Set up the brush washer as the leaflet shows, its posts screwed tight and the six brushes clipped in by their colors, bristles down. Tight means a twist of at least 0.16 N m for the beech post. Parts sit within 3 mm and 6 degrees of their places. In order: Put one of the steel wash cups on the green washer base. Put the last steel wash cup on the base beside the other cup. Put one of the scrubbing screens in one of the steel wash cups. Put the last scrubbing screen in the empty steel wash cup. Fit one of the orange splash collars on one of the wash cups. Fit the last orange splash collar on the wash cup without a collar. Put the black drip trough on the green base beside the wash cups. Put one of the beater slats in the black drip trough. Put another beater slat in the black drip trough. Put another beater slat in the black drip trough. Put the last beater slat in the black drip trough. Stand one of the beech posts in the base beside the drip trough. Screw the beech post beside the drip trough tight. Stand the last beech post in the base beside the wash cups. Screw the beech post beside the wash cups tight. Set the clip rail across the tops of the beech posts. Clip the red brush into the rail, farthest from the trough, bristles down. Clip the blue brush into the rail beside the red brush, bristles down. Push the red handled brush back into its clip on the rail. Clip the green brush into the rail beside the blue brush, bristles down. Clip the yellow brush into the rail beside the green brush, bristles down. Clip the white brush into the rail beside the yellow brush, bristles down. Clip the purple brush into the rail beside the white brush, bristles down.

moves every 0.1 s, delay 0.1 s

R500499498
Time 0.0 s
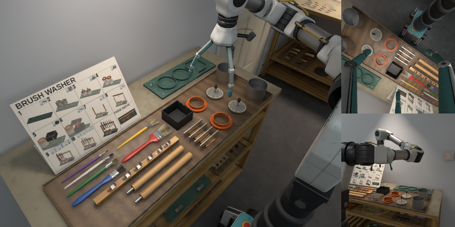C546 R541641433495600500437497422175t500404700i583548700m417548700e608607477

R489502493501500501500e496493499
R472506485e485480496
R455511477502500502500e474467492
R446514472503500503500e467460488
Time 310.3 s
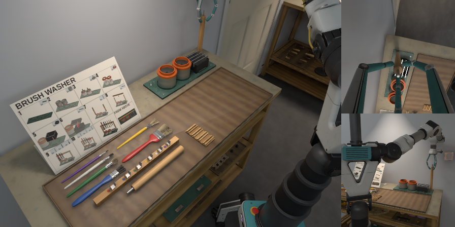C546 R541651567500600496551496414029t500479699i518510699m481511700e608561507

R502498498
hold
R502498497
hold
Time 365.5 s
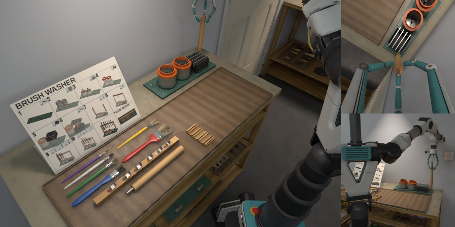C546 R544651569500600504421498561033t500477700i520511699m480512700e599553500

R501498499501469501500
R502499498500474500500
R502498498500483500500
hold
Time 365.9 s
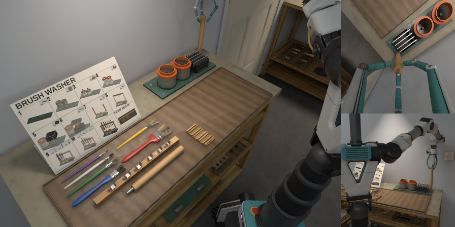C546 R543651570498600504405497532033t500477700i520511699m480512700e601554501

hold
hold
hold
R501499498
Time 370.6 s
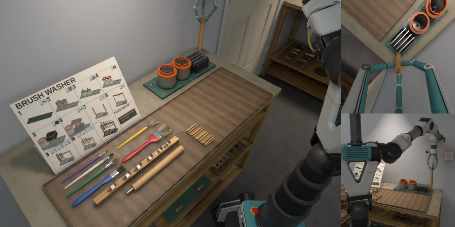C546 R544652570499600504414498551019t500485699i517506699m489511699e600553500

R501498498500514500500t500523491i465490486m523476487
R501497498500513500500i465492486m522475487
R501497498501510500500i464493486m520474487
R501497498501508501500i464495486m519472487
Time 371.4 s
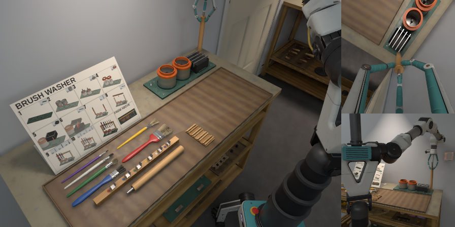C546 R544652570500600503423498564019t500486698i517506699m490512699e599553500

Rt501523491m518469486
Rt501514495i477497493m512481493
Rt500502499i496500499m502497499
Rt500499500i501500500m499500500
Rt500499500i501501500m499500500
Rt500498500i501501500m499500500
Rt500498500i501502500m498501500
Rt500496500i502503500m496502500
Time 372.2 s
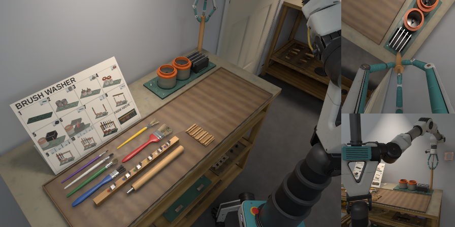C546 R544651570500600503423498563024t500483699i520507699m487513699e599553500

Rt500497500i502502500m497501500
Rt500497500i500501500m496500500
Ri499501500m497498500
Rt500498501i499502500m497498500
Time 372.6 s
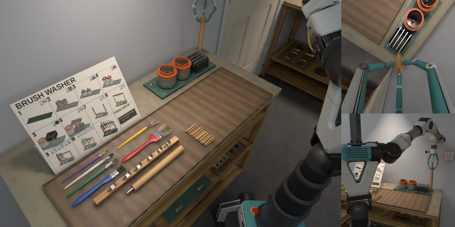C546 R544651570500600503423498564031t500479699i521509699m483514699e599553500

Ri499502500
Rm499499500
hold
Rm499500500
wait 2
R501490498t500497500i502501500m498501500
R502481498
R502466497
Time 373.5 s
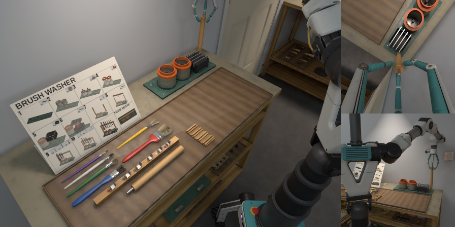C546 R544651570500600503423498564034t500477700i520511699m480512699e599553500

R503458494
R505458489
R510464483
R518477473
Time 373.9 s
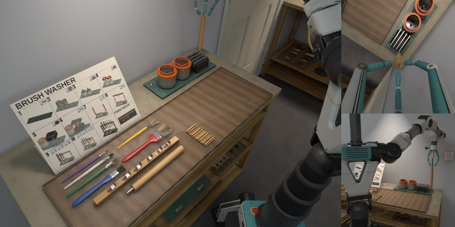C546 R545640569500600504423498564038t500474700i522512699m478513699e600549497

R525487466
R525494465
R522496471
R514498481
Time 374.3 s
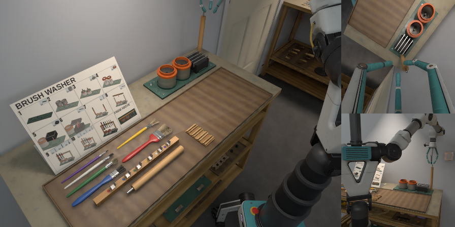C546 R551635560500600504423498564038t500474700i522512699m478513699e608538491

hold
hold
hold
hold
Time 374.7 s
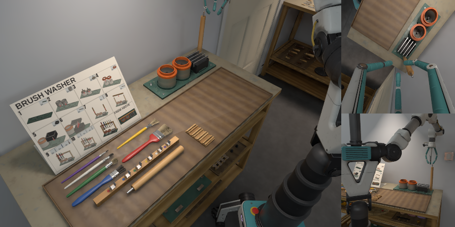C546 R554634556500600504423498564038t500474700i522512699m478513699e611535489

hold
hold
R501498499
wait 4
R502499498500499500500
R504501496499497500500
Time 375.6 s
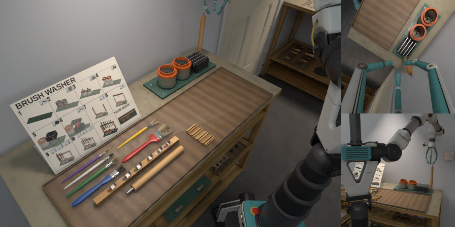C546 R554634556500600503423498564038t500474700i522512699m478513699e611535489

R509503493498494500500
R514506489496491500500
R518509485494487500500e518510513
R522513480492483500500
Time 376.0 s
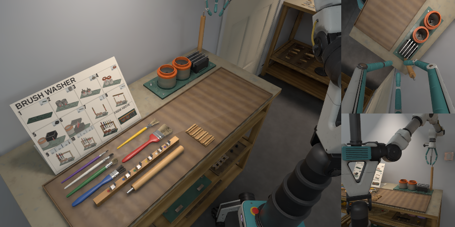C546 R556636554500600501419500558038t500474700i522512699m478513699e613535490

R524516475491478500500e527515518
R527519470489474501500
R527520464488469502500e534521520
R527522460487465503500
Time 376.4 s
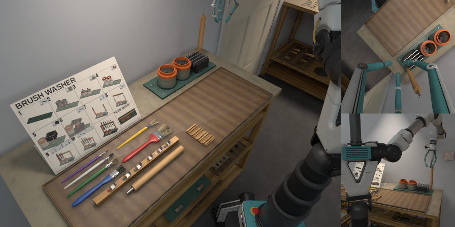C546 R564642546501600491407504537038t500474700i522512699m478513699e622537493

R525523456486461505500e536529522
R523524452486457506500e536533523
R520523449486454508500e536538524
R516522447487450510500e533540523
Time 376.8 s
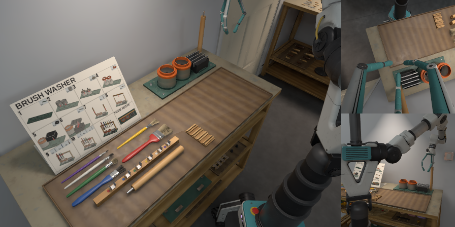C546 R571650532503597477400501494038t500474700i522512699m478513699e634544499

R512520446487447512500e529543522
R508518445488444513500e525545521
R505516447490443515500e520547520
R501513450492442516500e516548519
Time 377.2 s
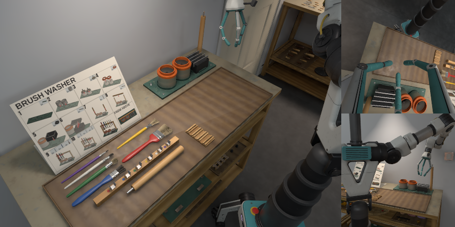C546 R574657514507594466421485440038t500474700i522512699m478513699e645555505

R497509453494442517500e511548518
R493506457496442517500e506547517
R490503461498442517500e501545515
R487500466500444517500e497542513
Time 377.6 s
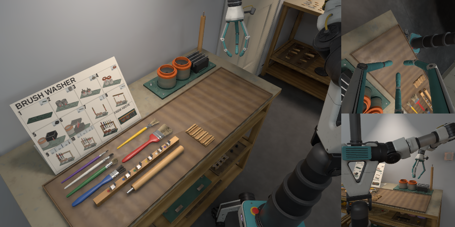C546 R573660498512593466477470408038t500474700i522512699m478513699e650570510

R486498470502446517500e494538511
R484495474504450516500e492533509
R483493477506453515500e490529508
R482491481507457514500e488525507
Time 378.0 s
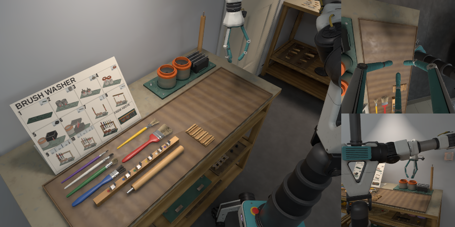C546 R568659489512596476538473411038t500474700i522512699m478513699e649582514

R483490484508462512500
R484489487508467511500e489517504
R486490489508472509500
R488490492507477507500
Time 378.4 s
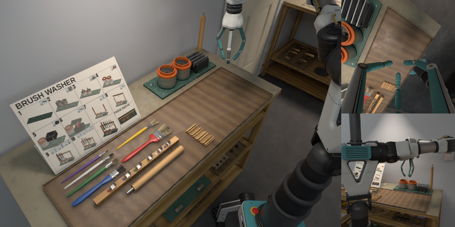C546 R563657484506599488574487434038t500474700i522512699m478513699e645589516

R490492494506482506500e495508502
R493493495504487504500
hold
hold
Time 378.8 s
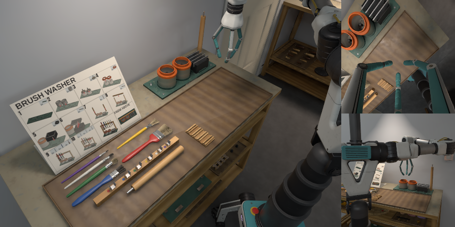C546 R559654482501600495586496450038t500474700i522512699m478513699e642593517

hold
hold
R498500494500496501500t500498500i502501500m498501500e497508500
R493502488500492501500
R487504479500485500500
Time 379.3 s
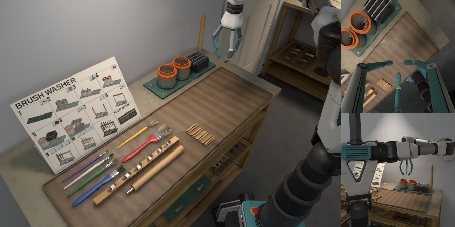C546 R559654482501600495587497451038t500474700i522513699m478513699e641594517

R482505473500480500500
R479505468500476500500
R478506467500475500500
R478506466500474500500
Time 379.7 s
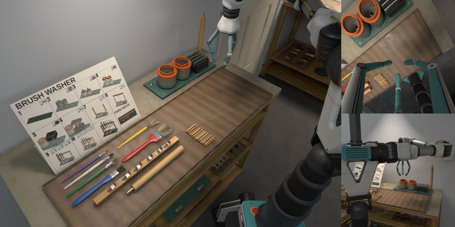C546 R554656475502600495595497469042t500472700i524513699m477514699e632598518

R478507465500474500500e459516498
R477508464500474500500
R477509465500474501500
R477508465500474501500
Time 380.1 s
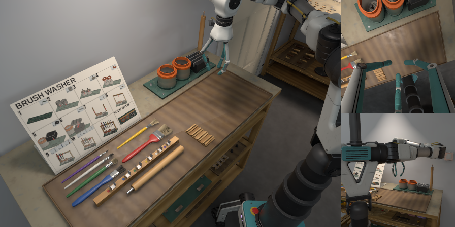C546 R548659464503600496600496497042t500472700i524513699m476514699e617602518

R477508465500474501500
R478508466500474500500
R478508468500475500500
R479508469500474500500
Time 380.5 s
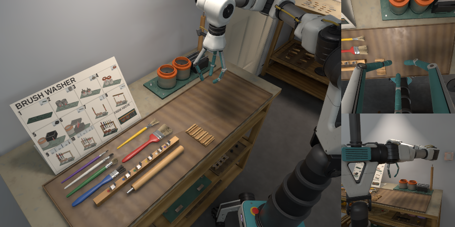C546 R541662454504600497596497526042t500472700i524513699m476514699e603607515

R479507470500474501500
R479507469500474501500
R479507468500474501500
R478507467500474500500
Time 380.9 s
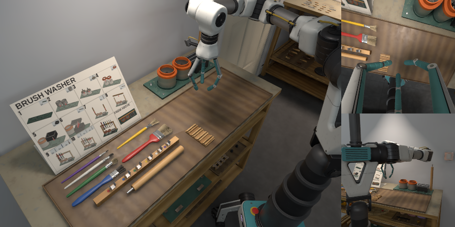C546 R534665444505600499585497552042t500472700i524513699m476514699e591611510

R477507466500474500500
R476507466500474500500
R476507466500474501500
R476506466500474501500
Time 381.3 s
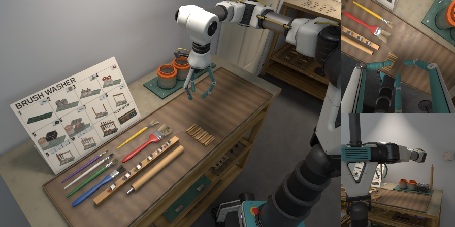C546 R527667435505600500566496575042t500472700i524513699m476514699e578614503

R477506465500474501500
R477507465500475501500
R478508465500475501500
R478507466500474501500
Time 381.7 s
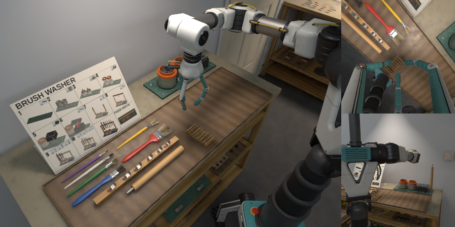C546 R519670424505600501542497590042t500472700i524513699m476514699e567616495

R478506467500474501500
R477506467500474500500
R477506467500474500500
R477507467500474500500
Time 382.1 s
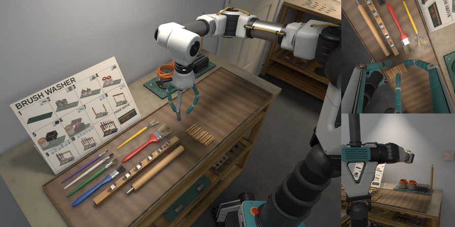C546 R512672414504600503515497599042t500472700i524513699m476514699e558618486

R477506466500474501500
R478509465500474501500
R478513463501474502500
R477517460502475502500
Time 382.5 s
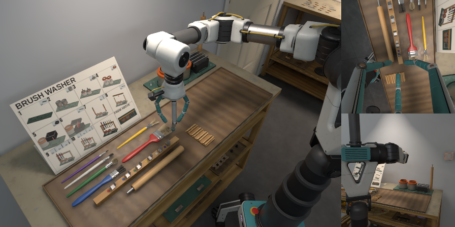C546 R504675404503600504486497599042t500472700i524513699m476514699e551618476

R477519457503475502500
R476521455503475502500
R476522454503474502500
R476522454503474503500
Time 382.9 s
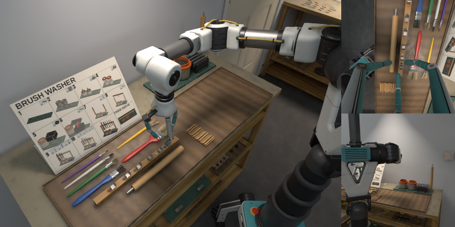C546 R497681392501600507459494591042t500472700i524513699m476514699e543619463

R477522456503475503500
R480526460503478503500
R484530467502481502500
R489533479
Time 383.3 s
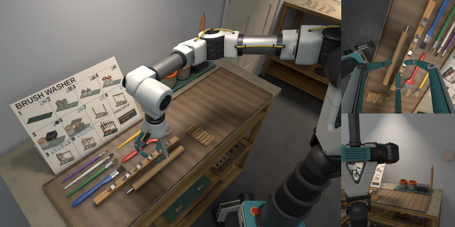C546 R488689379496599510436490576042t500472700i524513699m476514699e538620448

R493531490
R497522498500498501500
hold
hold
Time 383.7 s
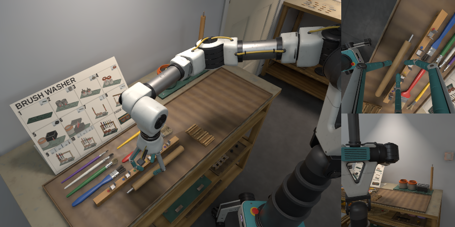C546 R485699374494599511428489569042t500472700i524513699m476514699e537624442

R501500499
hold
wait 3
R501500499
R500502499
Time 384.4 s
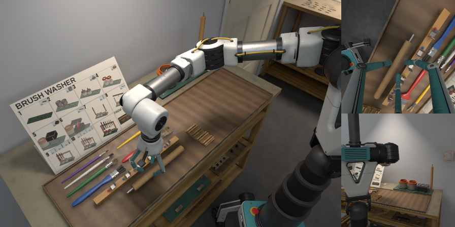C546 R485700374494599511428488569042t500472700i524513699m476514699e537625443

R500504500
R500506500
R500506500
R500506500
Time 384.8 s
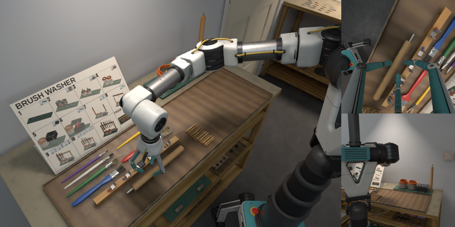C546 R484702374494599511428488569042t500472700i524513699m476514699e537625442

R500506499
R501507499
R502507499
R502507499
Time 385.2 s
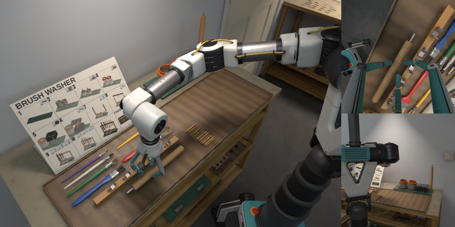C546 R484704374494599511428488569042t500472700i524513699m476514699e537626442

R501507499
R500507499
hold
R501502499
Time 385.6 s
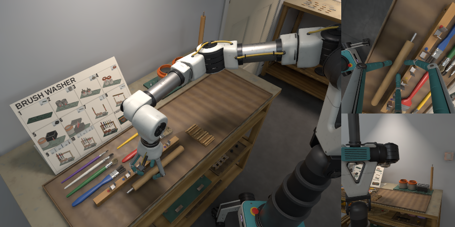C546 R484707374494599511428488569042t500472700i524513699m476514699e538628442

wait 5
R501499500
hold
hold
hold
R501500498
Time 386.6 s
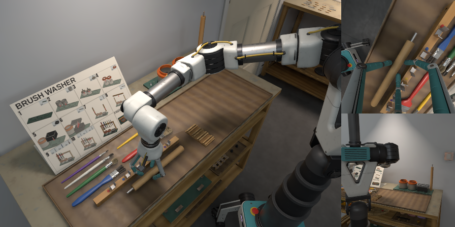C546 R484707374494599511428488569042t500472700i524513699m476514699e538628442

R502501498
R502503498
R502503498
hold
hold
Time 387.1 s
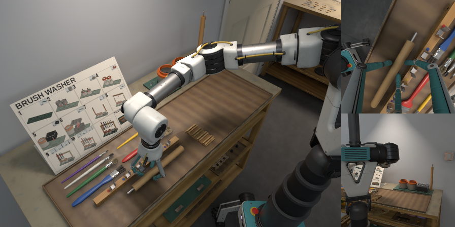C546 R484708374494599511428488569042t500472700i524514699m476514699e538629442

hold
Rt500501500i499500500m501499500
Rt500506499i494496499m506496499
Rt500509497i489494497m511493497
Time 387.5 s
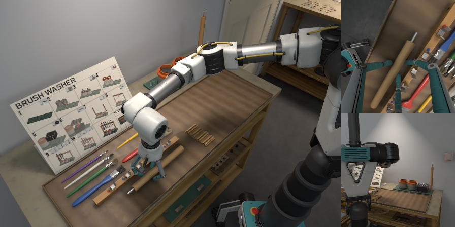C546 R484709374494599511428488569042t500473700i524514699m476514699e538629442

Rt500509498i489494497m511493497
Rt500508498i492495498
Rt500509498i497495499m504495499
Rt500506499i500496500m501495500
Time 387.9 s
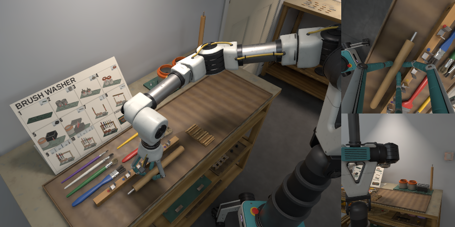C546 R484709374494599511428488569027t500477699i515511698m485511698e538629442

Rt500504499i503497500m498496500
Rt500503500i504497501m496497501
Rt500503500i504499501m496498501
Rt500502500i504499501m496499501
Ri503500500
Rt500501500
Ri502500500m498499500
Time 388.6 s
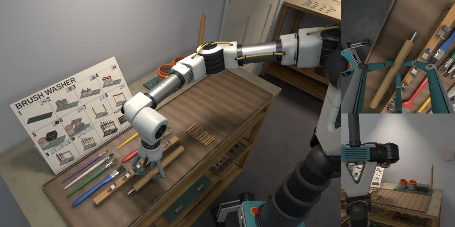C546 R484709374494599511428488569033t500476699i519511699m481512699e538629442

Rt500503499i499498500m500498499
Rt500507498i493496498m507495498
Rt500511497i487493496m512492496
Rt500511497i488493496m512492496
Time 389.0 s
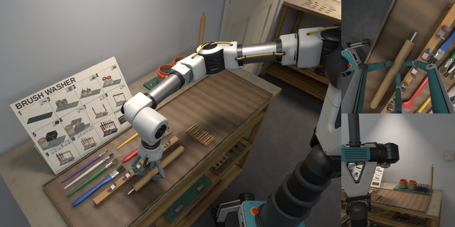C546 R484709374494599511428488569032t500477699i519511699m481512699e538629442

Rt500513497i492492498m509492497
Rt500514496i497492499m505492498
Rt500512497i498492499m503492498
Rt500510498i500492499m501492499
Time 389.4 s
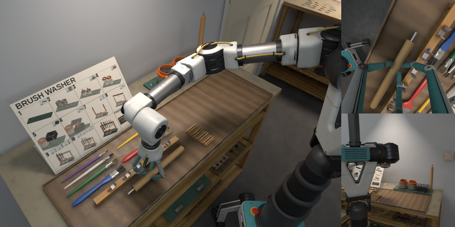C546 R484709374494599511428488569024t500477699i512510698m487511698e538629442

Rt500509498i501493499m499493499
Rt500508498i503494500m497493500
Rt500508498i504495500m496495500
Ri504496500
hold
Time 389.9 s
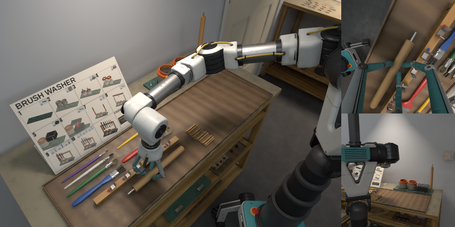C546 R484709374494599511428488569026t500476699i514510698m486510698e538629442

Ri503495500
Rt500511497i500493499m500492499
Rt500515496i497491498m503490498
Ri497490498
R501497500500500501500t500513496m502490498
R502494500498500503500
R502490501496500505500i498490498m501490498
R503484502493500507500
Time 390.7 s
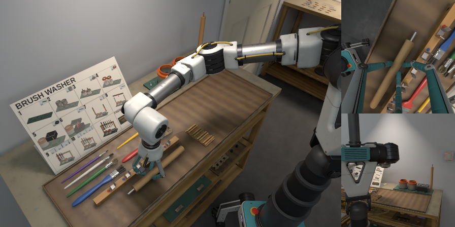C546 R484708374493599510428488569025t500477699i514509698m486510698e538629442

R503480503490500508500
R503475503488499510500
R503473503486499512500
R503472503485499513500
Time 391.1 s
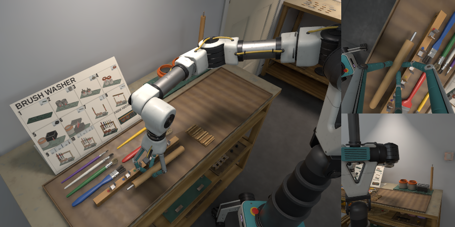C546 R484703374485599501429489570025t500476699i514509698m486509698e541628452

R504472503485499514500
R505472503485499514500
R505473502485499513500
R505474502485499513500
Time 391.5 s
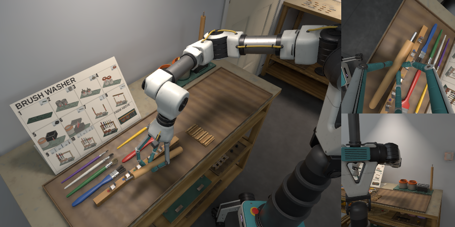C546 R484695375470594485430490571025t500476699i514509698m486509698e547628466

R505476502485498513500
R505477502485498514500
R505478502485498514500
R505480502485498514500
